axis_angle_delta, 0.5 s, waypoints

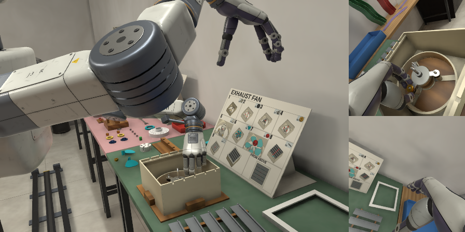R 623 -123 1260, 0 0 -100, 100 0 0, 96, tips 15 -12 123, 21 106 124, 4 106 125, -13 107 122, -28 104 102. L 529 133 860, -1 -3 -100, 29 96 -3, 16, tips 15 -31 124, 23 -63 125, 6 -62 125, -10 -40 62, -22 -40 56. Base. Camera 353 -763 1346, 14 95 -29, 98 -17 -8

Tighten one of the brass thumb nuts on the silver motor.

right position: 0.0 0.0 0.0; thumb: 0.0 0.0 0.0
left position: -0.2 -0.2 0.1; rotation: 0.01 -0.10 0.99 57.9; gripper: 2.3; thumb: 0.0 0.3 0.1; index: 0.0 -0.2 0.0; middle: 0.0 -0.3 0.0; ring: 0.0 0.0 0.4; little: 0.0 0.0 0.3
base: 0.0 0.0 0.0
